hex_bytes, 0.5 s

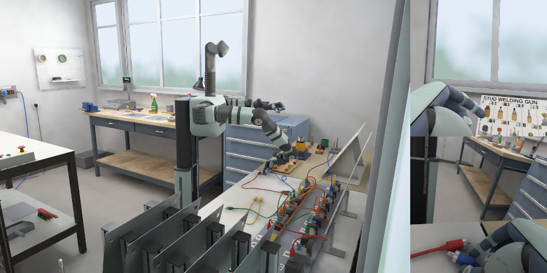R 345 619 1554, -51 85 -11, -22 -1 97, 5, tips 14 27 105, 13 52 106, 6 37 62, -8 34 55. L 522 316 1939, 30 41 -86, -89 45 -10, 16, tips 13 -19 104, 13 -60 105, 5 -36 62, -8 -33 56. Base. Camera 632, 0 25 97, 100 1 0

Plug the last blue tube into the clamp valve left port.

7FB802805800800800FFF81B8D17AE82D7347978008007D88008017E68007FE804800800800CBD800800800800800800800800800800800800800800800
